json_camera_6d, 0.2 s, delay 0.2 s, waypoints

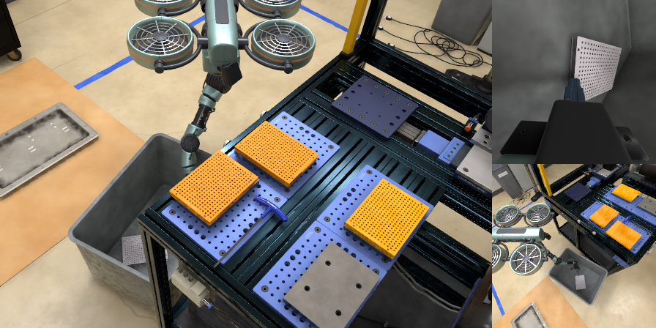R -364 360 2173, -65 65 39, -71 -33 -63, 0. Camera 1966, 7 -63 -77
{"arm": {"position": [-0.364, 0.360, 2.173], "rotation": [0.274, 0.688, -0.672, -0.705, -0.332, -0.627], "gripper": 0.000}}

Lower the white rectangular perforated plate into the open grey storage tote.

{"arm": {"position": [-0.357, 0.358, 2.173], "rotation": [0.275, 0.688, -0.671, -0.705, -0.330, -0.628], "gripper": 0.039}}
